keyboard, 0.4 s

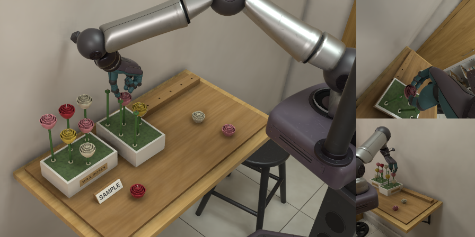R -94 869 1136, 0 100 0, 68 0 73, 25, tips 15 26 125, 24 66 126, 6 67 126, -10 40 66, -21 39 60. Base. Camera 1848, 5 65 76, 100 -7 0

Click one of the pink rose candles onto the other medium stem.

> x13 thumb 1 11 -3 index -1 -8 -1 middle 0 -8 -2 ring 0 0 -2 little 0 0 -2
